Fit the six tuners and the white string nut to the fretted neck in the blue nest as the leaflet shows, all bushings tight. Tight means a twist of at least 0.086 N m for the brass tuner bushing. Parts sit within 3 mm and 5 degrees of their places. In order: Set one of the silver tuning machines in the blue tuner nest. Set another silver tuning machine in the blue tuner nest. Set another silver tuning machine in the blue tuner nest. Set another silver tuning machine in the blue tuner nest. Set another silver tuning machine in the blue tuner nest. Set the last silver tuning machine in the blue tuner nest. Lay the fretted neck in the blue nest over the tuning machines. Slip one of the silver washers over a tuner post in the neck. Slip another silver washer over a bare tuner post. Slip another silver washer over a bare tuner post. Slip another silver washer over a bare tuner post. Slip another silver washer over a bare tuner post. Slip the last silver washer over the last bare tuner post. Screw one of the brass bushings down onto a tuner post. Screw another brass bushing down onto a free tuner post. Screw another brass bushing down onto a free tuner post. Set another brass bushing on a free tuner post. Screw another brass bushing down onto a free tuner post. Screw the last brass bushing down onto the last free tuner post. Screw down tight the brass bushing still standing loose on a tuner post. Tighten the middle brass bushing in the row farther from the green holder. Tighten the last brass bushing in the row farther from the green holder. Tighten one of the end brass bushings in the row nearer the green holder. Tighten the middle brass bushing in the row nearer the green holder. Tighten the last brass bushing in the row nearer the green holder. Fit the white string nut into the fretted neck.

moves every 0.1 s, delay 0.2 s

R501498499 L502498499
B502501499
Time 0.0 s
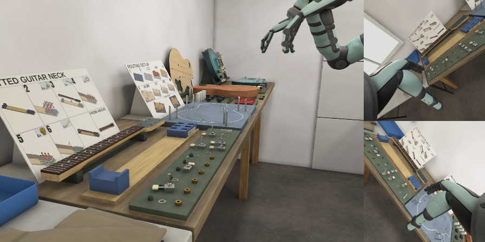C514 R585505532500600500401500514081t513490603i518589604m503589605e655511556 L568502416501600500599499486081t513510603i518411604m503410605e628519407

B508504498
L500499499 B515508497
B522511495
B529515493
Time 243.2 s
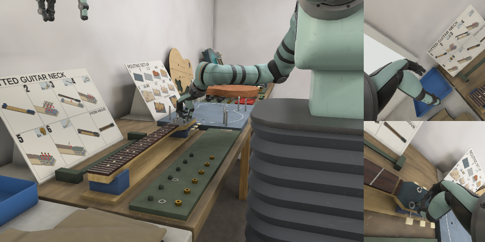C514 R502568532499600503423498564000t515532590i516545591m506536561e590522542 L443486408501600500594499467070t512502605i518420605m503419605e493457332

R500497499500484500500i500503500
R501497499499483500500t500496500i499504500
R501498498499483500500
R501499498499483499500t500498500i499503500
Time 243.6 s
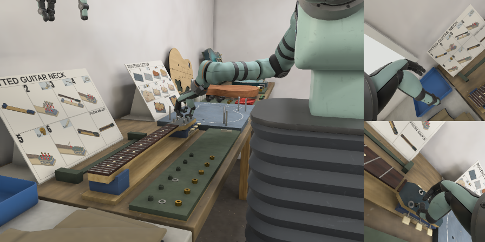C514 R502567531499600502410498544002t515529590i515550591m506536562e593516546 L443486408501600500594499467070t512502605i518420605m503419605e493457332

R501499498499483499500t500498500
R500498498499482500500i500502500
R500498498500483500500t500497500i500502500
R501499498500483500500
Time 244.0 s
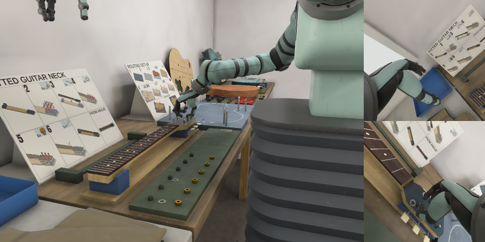C514 R501567530500600502402499518006t515526590i515553591m506536562e594510550 L443486408501600500594499467070t512502605i518420605m503419605e493457332

R501499497499482500500i500502500
R501498497499483500500
R501498498499483500500t500498500i500502500
R501499498499483500500
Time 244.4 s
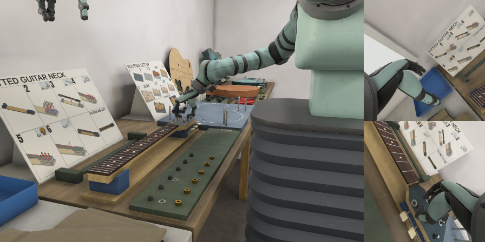C514 R501567529499600501400500492009t514524590i515555591m506536562e593504553 L443486409501600500594499467070t512502605i518420605m503419605e493457332

R501499498499483499500t500498500i500502500
R500499498499482499500
R500498498500482500500t499498500i499502500
R501498498500483500500
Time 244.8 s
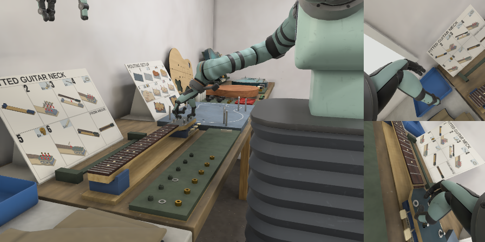C514 R501567528500600500406500465012t514522590i515557591m506536562e590499555 L443486409501600500594499467070t512502605i518420605m503419605e493457332

R501498498500483500500t500498501
R500499498499484500500i500501500
R500499497499485500500i500501500
R501500498500488500500t500499500
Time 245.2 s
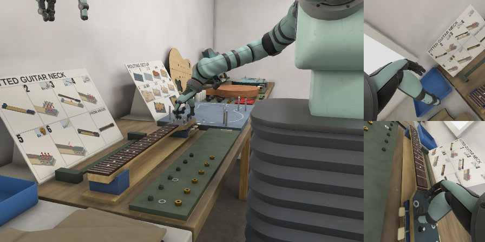C514 R501567527500600500418500442014t514521591i514558591m506536562e587498556 L443486409501600500594499467070t512502605i518420605m503419605e493457332

R501501498500492500500
R501501499500496500500
R501501499500498500500
hold
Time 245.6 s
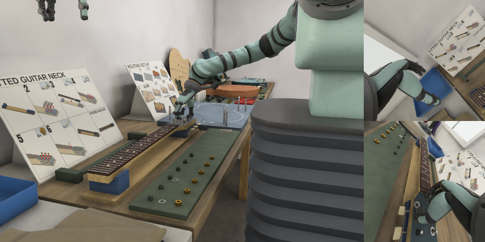C514 R501568527500600499427499432015t514520591i514559592m506536562e585499555 L443486409501600500594499467070t512502605i518420605m503419605e493457332

hold
hold
R501499500500501500500
R501500500500503500500
R501501500500505501500
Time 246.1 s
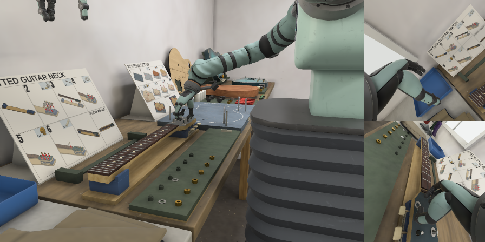C514 R501568527500600499427499432015t514520591i514559592m506536562e585500555 L443486409501600500594499467070t512502605i518420605m503419605e493457332

R500502500500507501500
R500502500500506500500
R501503499500505500500
R501503499
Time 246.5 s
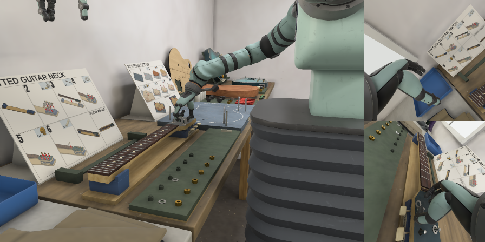C514 R501570527500600499421499438015t514520591i514559592m506536562e586500555 L443486409501600500594499467070t512502605i518420605m503419605e493457332

R501503500500501500500
R501503500
R501502499
R501501499
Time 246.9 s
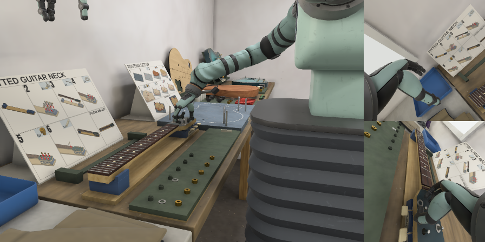C514 R501572527500600499419499441015t514520591i514559592m506536562e586501554 L443486409501600500594499467070t512502605i518420605m503419605e493457332

hold
hold
Rt500503500i500497500
Rt500505500i500495500
hold
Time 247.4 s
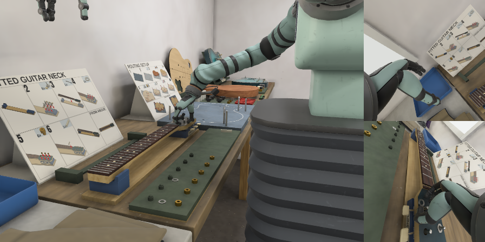C514 R501573527500600499419499441015t514520591i514559592m506536562e586501554 L443486409501600500594499467070t512502605i518420605m503419605e493457332

Ri501495500
Ri501495500
Rt500502500i500495500
Rt500502500i500495500
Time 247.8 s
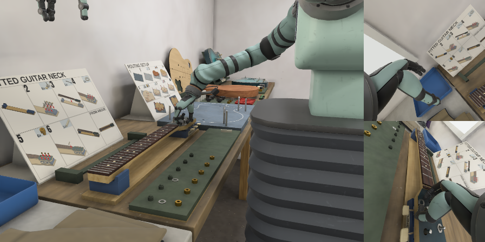C514 R501573527500600499419499441007t514525591i515552592m506536562e586501554 L443486409501600500594499467070t512502605i518420605m503419605e493457332

Rt500503500i500495500
Rt500499500i500499500
Rt501501498i501498498m500500499
Rt501503497i501497497m500500497
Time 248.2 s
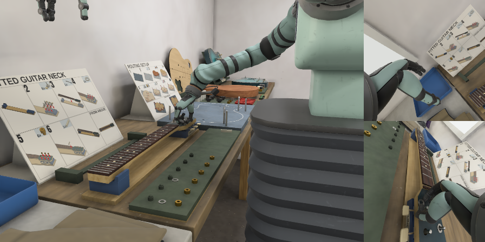C514 R501572527500600499419499441005t514526591i515549593m506536562e586501554 L443486409501600500594499467070t512502605i518420605m503419605e493457332

Rt501503498
Rt500504499i500496499m500500497
Rm500500497
Ri501495498
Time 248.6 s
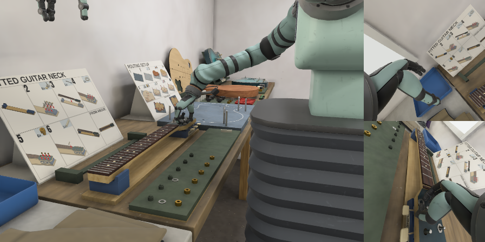C514 R501573527500600499419499441005t515526590i515549592m506536559e586501554 L443486409501600500594499467070t512502605i518420605m503419605e493457332

Rm500500497
hold
hold
R501497500m500501498
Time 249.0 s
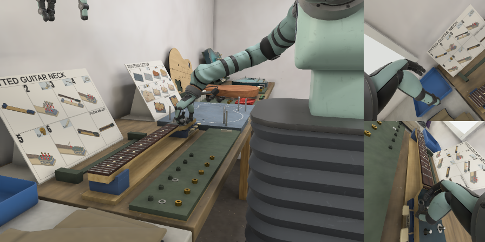C514 R501573527500600499419499441005t514525591i516549592m506537556e586501554 L443486409501600500594499467070t512502605i518420605m503419605e493457332

R501495500
R501493499
R501492499
R501491500
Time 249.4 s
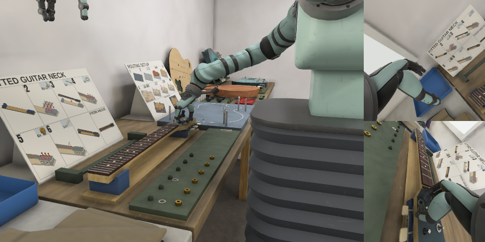C514 R501571527500600499419499441005t514525591i516549592m506538554e586501554 L443486409501600500594499467070t512502605i518420605m503419605e493457332

R501492500
R500494499
R500495499
hold
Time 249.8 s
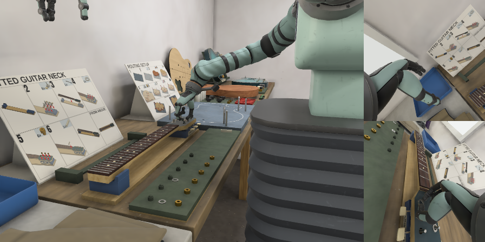C514 R501569527500600499419499441005t514525591i516549592m506538554e587499555 L443486409501600500594499467070t512502605i518420605m503419605e493457332

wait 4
R501498499
hold
R501499499
R501499499
hold
hold
R501498500
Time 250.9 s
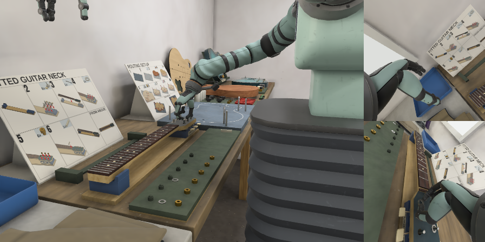C514 R501568527500600499419499441005t514525591i516549592m506538554e587499555 L443486409501600500594499467070t512502605i518420605m503419605e493457332

R501498501
R500499504
R499499505
R499499505
R499499505
R500498504
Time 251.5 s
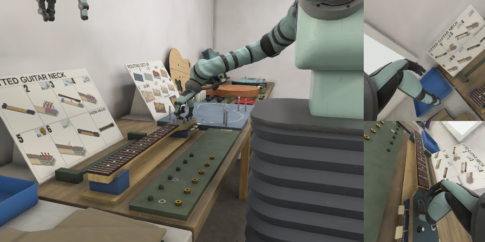C514 R501568529500600499419499441005t514525591i516549592m506538554e586499555 L443486409501600500594499467070t512502605i518420605m503419605e493457332

R500498502
hold
hold
hold
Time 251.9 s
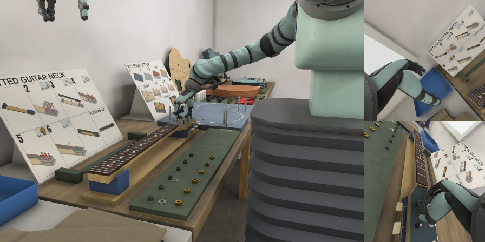C514 R500568530500600499419499441005t514525591i516549592m506538554e586499555 L443486409501600500594499467070t512502605i518420605m503419605e493457332

R501499500
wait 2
R502500500t501505498i500496498
R502501500
R501502499
R501503499
R501503499
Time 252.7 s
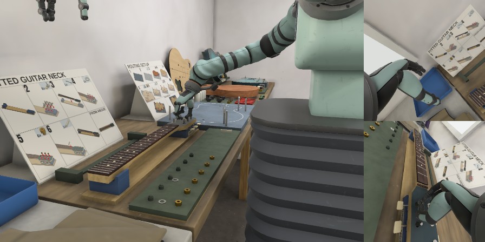C514 R500569531500600499419499441005t515525591i515549592m506538554e586500555 L443486409501600500594499467070t512502605i518420605m503419605e493457332

R501503499
R501503500
R500502500
hold
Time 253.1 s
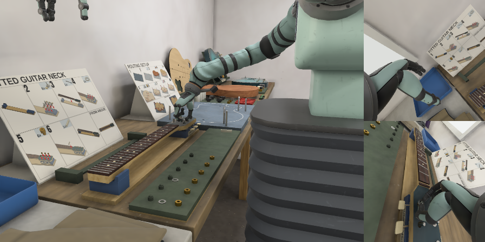C514 R500571530500600499420499441005t515525591i515549592m506538554e586501554 L443486409501600500594499467070t512502605i518420605m503419605e493457332

R501500499
hold
hold
hold
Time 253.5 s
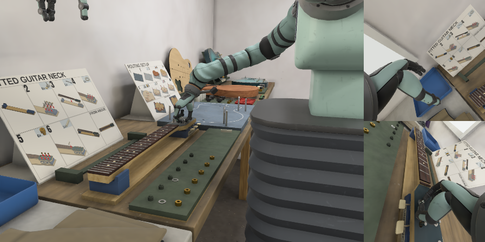C514 R500572531500600499419499441005t515525591i515549592m506538554e586501554 L443486409501600500594499467070t512502605i518420605m503419605e493457332

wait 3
R501499500
hold
R501499499
hold
Rt501504498i501497499
Rt500501500i500499500
Rt500499500i500501500
Rt500498500
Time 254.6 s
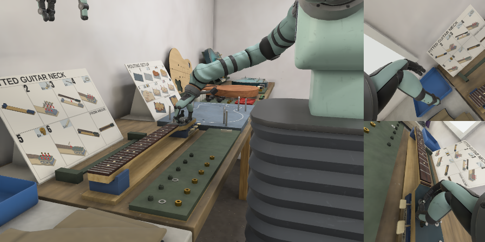C514 R500572530500600499419499441005t515525591i515549592m506538554e586502554 L443486409501600500594499467070t512502605i518420605m503419605e493457332

Rt500497500i500503500
Rt499495500i499508500m500499503
Rt499498500m500499506
Rt500499500m500499506
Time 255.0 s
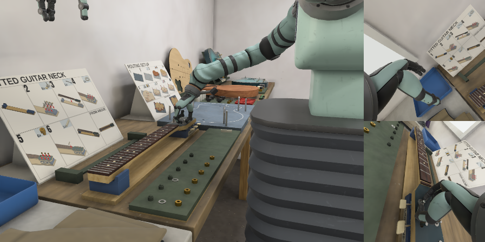C514 R500572530500600499419499441008t515523591i515551592m506538554e586502554 L443486409501600500594499467070t512502605i518420605m503419605e493457332

Rt500501500m500500505
hold
Rm500500502
hold
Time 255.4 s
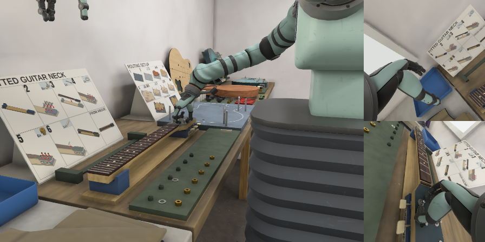C514 R500572530500600499419499441012t514522591i514557592m506536561e586502554 L443486409501600500594499467070t512502605i518420605m503419605e493457332

hold
R501498500
R501496500
R501493499e498493503
R501490498t500499500e498492503
R501488496501498500500
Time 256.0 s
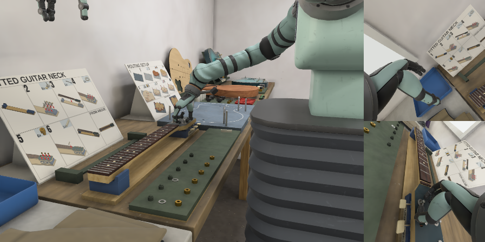C514 R500572530500600499419499441012t514522591i514557592m506536562e586500555 L443486409501600500594499467070t512502605i518420605m503419605e493457332

R501488491500497500500i500501500
R500490484500498500500
R499491476500498500500t500499500
R499494470
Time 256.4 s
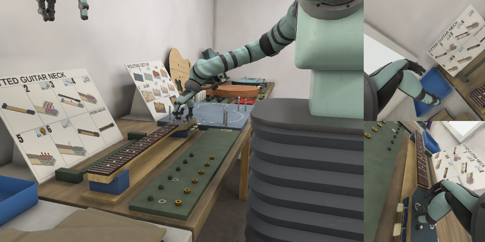C514 R500567528500600499421499439013t514521591i514557592m506536562e585498555 L443486409501600500594499467070t512502605i518420605m503419605e493457332

R499497465
R498497463
R498497462i500501500
R499498462500501500500
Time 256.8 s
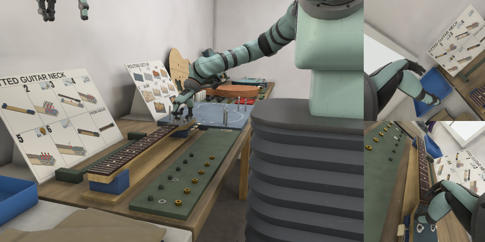C514 R500566514500600499422499438014t514521591i514558592m506536562e582499554 L443486409501600500594499467070t512502605i518420605m503419605e493457332

R499498462t500499500
R499498462
R499498462
R498499463
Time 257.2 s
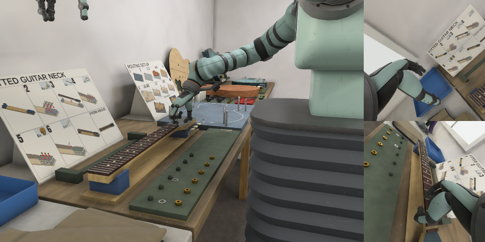C514 R499565497500600500421500438015t514520591i514559592m506536562e576505550 L443486408501600500594499467070t512502605i518420605m503419605e493457332

R498500463499501500500
R499501463
R500502463
R500503463500499501500
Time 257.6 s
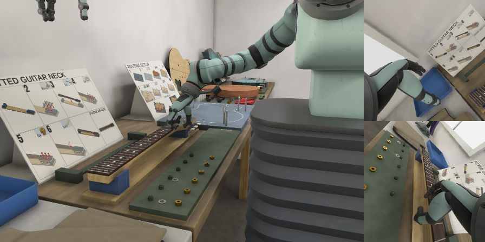C514 R497566480500600499421500439015t514520591i514559592m506536562e569512543 L443486408501600500594499467070t512502605i518420605m503419605e493457332

R499503463
R499503464500499500500
R499503464
R499503464
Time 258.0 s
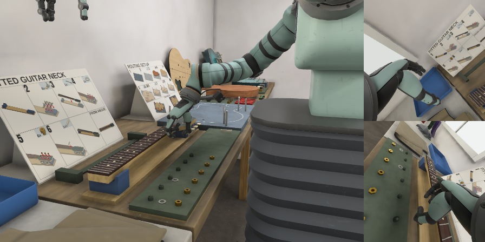C514 R497568464500600499421499438015t514520591i514559592m506536562e562519533 L443486408501600500594499467070t512502605i518420605m503419605e493457332

R499503464
R499503463500499501500
R500503464
R500504466
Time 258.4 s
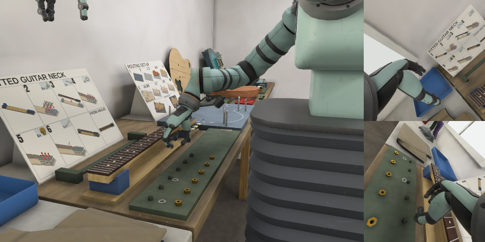C514 R496570447500600499422500438015t514520591i514559592m506536562e556525521 L443487408501600500594499467070t512502605i518420605m503419605e493457332

R499504468
R499506474
R501509481500499500500
R501511488
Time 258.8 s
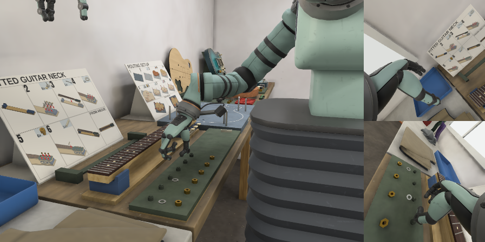C514 R495572432500600499422500437015t514520591i514559592m506536562e552529509 L443487408501600500594499467070t512502605i518420605m503419605e493457332

R501512494
R501512499
R501510500
R501506501
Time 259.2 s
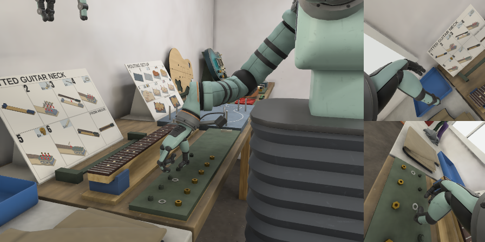C514 R495578428500600500423500437015t514520591i514559592m506536562e553530505 L443487408501600500594499467070t512502605i518420605m503419605e493457332

R501503501
R501501501
hold
hold
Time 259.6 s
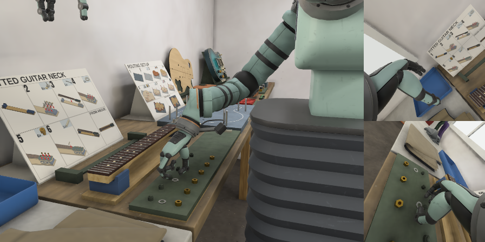C514 R495581428500600500423500437015t514520591i514559592m506536562e553531505 L443487408501600500594499467070t512502605i518420605m503419605e493457332

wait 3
R502499501
hold
R501498501
hold
hold
R501499501
R501500501
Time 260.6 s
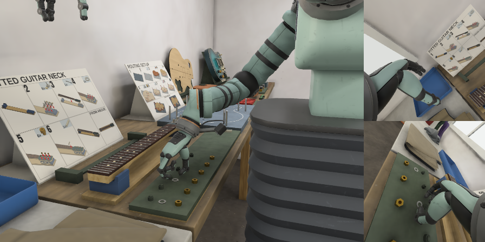C514 R495581428500600500423500437015t514520591i514559592m506536562e553531505 L443487408501600500594499467070t512502605i518420605m503419605e493457332

R501501501
R501502501
R501503501
R501503501
R501501501
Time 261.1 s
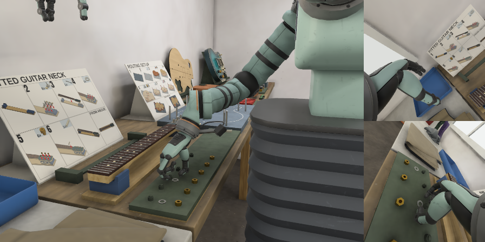C514 R495583428500600499423500437015t514520591i514559592m506536562e554531505 L443487408501600500594499467070t512502605i518420605m503419605e493457332

R501500501
hold
hold
Rt500503500i500497500
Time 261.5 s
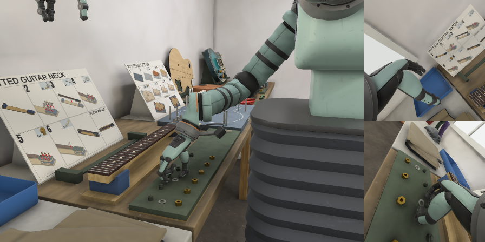C514 R494584428500600500423500437015t514520591i514559592m506536562e554531505 L443487408501600500594499467070t512502605i518420605m503419605e493457332

Rt500505500i500495500
Rt501505500i501495500
Ri501495500
Ri501495500
Rt500501500i500495500
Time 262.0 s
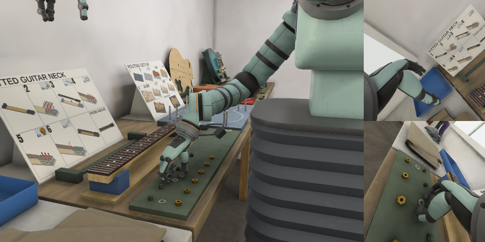C514 R494584428500600500423500437008t515524591i515554592m506536562e554531505 L443487408501600500594499467070t512502605i518420605m503419605e493457332

Rt500502500i500495500
Rt500503500i501495500
Rt500499499i500499499
Rt500502498i501497498m500500499
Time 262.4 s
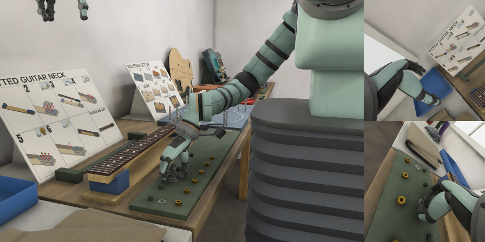C514 R494584428500600500423500437005t515525591i515549593m506536562e554531505 L443487408501600500594499467070t512502605i518420605m503419605e493457332

Rt500503497i500496497m500500497
Rt500504498i500497498
Ri500496498m500500497
Rm500500497
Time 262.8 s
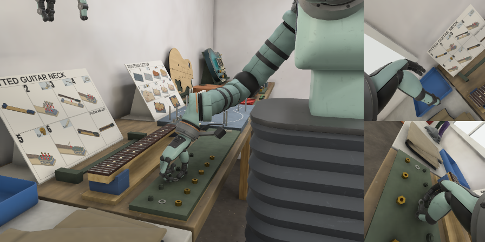C514 R494584428500600500423500437005t515525590i515549592m506536560e554531505 L443487408501600500594499467070t512502605i518420605m503419605e493457332

hold
R501498500
R501497500m500500498
R501495500
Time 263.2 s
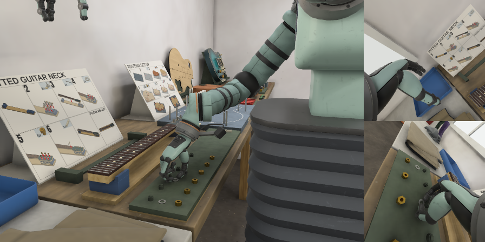C514 R494584428500600500423500437005t515525590i515549592m506536557e554531505 L443487408501600500594499467070t512502605i518420605m503419605e493457332

R501493501
R501492501m500501498
R501491501
R502490500
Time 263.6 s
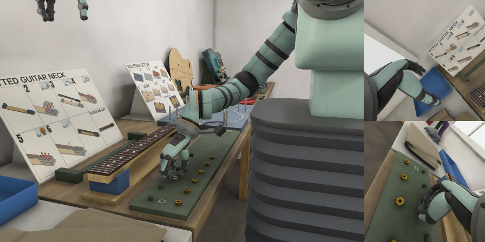C514 R494582428500600500423500437005t515525590i515549592m506537555e553531505 L443487408501600500594499467070t512502605i518420605m503419605e493457332

R502489500
R501490500
R501494501
hold
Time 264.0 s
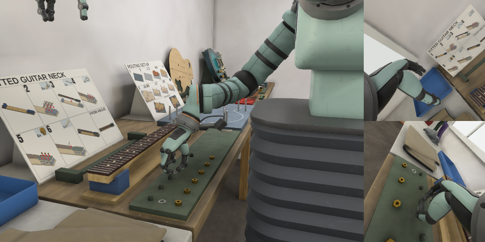C514 R494578428500600500423500437005t515525590i515549592m506537554e553530506 L443487408501600500594499467070t512502605i518420605m503419605e493457332

hold
R502498503
R502498506
R504498510
R505497514
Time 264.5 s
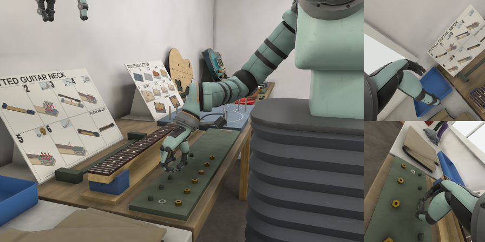C514 R495577429500600500423500437005t515525590i515549592m506537554e553530507 L443487408501600500594499467070t512502605i518420605m503419605e493457332

R506496520
R508496526500501500500
R509495531
R510494535
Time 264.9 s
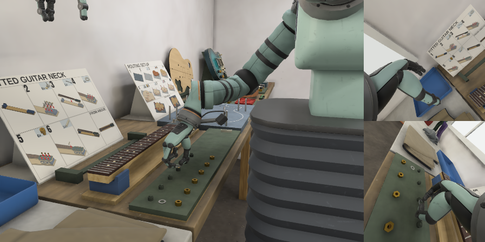C514 R497576436500600500422500437005t515525590i515549592m506537554e557529515 L443487408501600500594499467070t512502605i518420605m503419605e493457332

R511494538
R511494540500501500500
R511494541
R512494542
